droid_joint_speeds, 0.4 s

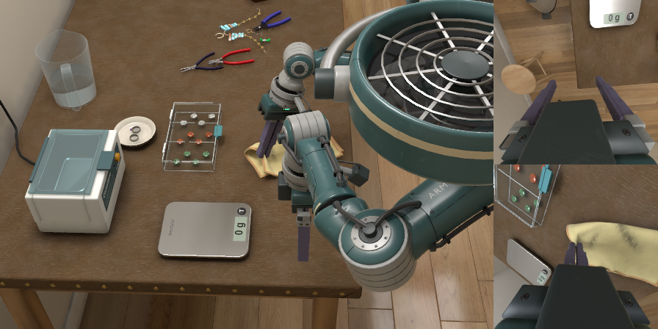R joints 8 5 -1 92 14 -82 66, 373 -183 36, 31 16 -94, -85 -40 -35, 2. L joints 67 40 -82 116 71 -91 74, 290 129 160, 0 0 -100, 0 -100 0, 80. Torso joints 648. Camera 304 817 1046, 7 -69 -72, -100 -6 -4

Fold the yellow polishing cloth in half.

[0.59, -0.11, -0.19, -0.85, -0.26, -0.27, 0.13, 0.96, 0.00, 0.00, 0.00, 0.00, 0.00, 0.00, 0.00, 0.00, 0.000]
